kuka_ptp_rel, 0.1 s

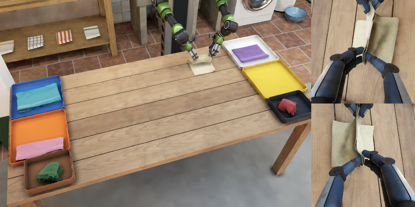R joints -7 -5 87 27 -101 -6, 414 -64 97, 30 50 -81, 94 -2 33, 0, tips 0 -8 147, 12 6 148, -12 6 148. L joints -9 -5 86 27 -100 -5, 417 57 96, 30 -50 -81, -94 -3 -33, 0, tips 0 9 146, 12 -5 147, -12 -4 147. Torso joints 826. Base. Camera 1864 -806 1393, -64 20 -74, 30 95 0

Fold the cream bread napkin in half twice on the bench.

R: PTP_REL {A1 -0.01, A2 1.86, A3 -2.86, A4 0.05, A5 -0.56, A6 0.43}
L: PTP_REL {A1 0.00, A2 1.91, A3 -3.10, A4 0.15, A5 -0.36, A6 0.22}
